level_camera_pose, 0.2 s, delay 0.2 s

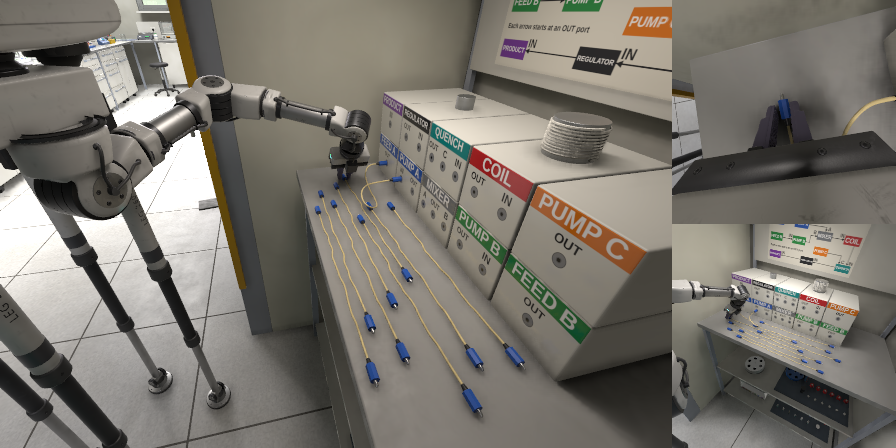R 24 435 920, -13 85 51, 97 0 24, 19. Base. Camera 454, 0 56 83, 100 0 0
R506609480487585551597500524019 B500500500

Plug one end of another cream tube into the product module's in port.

R506609480487585551597500524000
